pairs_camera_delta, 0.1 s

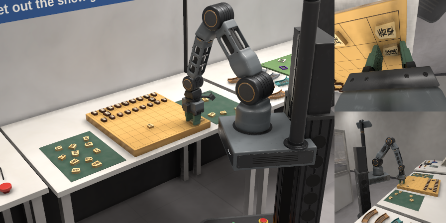R 119 39 2023, 3 90 43, 60 33 -73, 41. Base. Camera 968, -3 -90 -44

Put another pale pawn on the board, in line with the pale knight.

position x=+5 y=-24 z=-4 rotation rx=+0.0 ry=-1.8 rz=-0.8 | base forward=+0 left=+0 turn_left=+0.0
